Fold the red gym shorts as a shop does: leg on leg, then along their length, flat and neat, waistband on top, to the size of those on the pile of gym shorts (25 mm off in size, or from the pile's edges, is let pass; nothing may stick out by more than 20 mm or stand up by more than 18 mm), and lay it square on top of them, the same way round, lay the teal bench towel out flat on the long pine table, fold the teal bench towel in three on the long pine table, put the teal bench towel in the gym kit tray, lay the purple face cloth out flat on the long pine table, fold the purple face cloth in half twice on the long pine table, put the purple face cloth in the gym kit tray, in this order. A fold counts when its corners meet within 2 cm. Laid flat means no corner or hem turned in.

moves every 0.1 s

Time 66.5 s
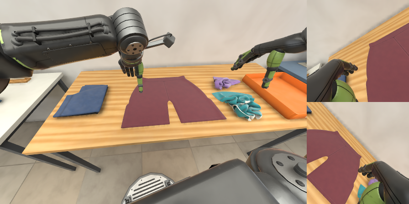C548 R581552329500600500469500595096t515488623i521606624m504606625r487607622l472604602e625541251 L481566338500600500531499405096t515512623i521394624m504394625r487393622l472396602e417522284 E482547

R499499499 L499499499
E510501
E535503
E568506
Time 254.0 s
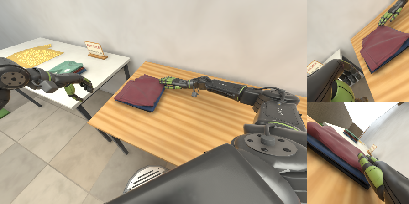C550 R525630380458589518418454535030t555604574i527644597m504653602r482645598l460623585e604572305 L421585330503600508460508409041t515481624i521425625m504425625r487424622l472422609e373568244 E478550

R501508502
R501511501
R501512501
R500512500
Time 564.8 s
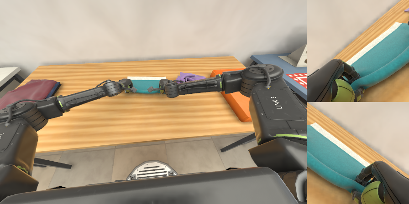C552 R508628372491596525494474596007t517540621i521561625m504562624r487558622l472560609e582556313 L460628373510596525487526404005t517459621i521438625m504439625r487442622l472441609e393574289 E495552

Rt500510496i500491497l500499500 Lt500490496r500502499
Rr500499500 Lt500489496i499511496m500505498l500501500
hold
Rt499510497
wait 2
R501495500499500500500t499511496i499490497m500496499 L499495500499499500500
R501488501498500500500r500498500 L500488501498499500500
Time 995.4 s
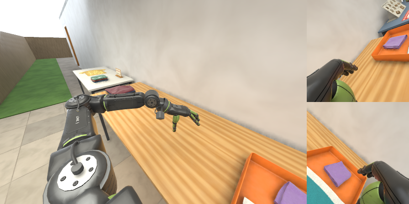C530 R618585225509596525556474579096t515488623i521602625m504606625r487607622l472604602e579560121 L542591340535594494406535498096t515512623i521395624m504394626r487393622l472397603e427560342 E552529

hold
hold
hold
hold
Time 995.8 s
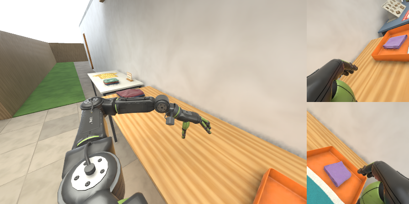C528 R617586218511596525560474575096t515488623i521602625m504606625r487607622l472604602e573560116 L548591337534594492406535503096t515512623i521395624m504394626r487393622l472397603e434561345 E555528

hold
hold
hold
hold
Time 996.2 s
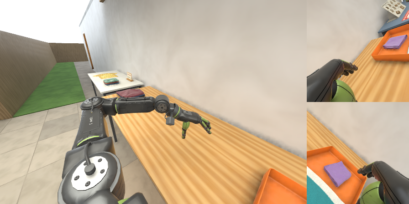C528 R617586218511596525560474575096t515488623i521602625m504606625r487607622l472604602e573560116 L548591337534594492406535503096t515512623i521395624m504394626r487393622l472397603e434561345 E555528

hold
hold
hold
hold
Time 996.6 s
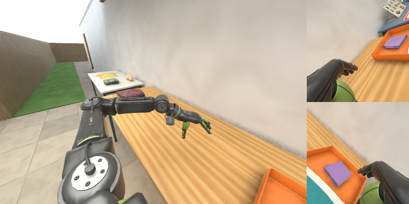C528 R617586218511596525560474575096t515488623i521602625m504606625r487607622l472604602e573560116 L548591337534594492406535503096t515512623i521395624m504394626r487393622l472397603e434561345 E555528

done
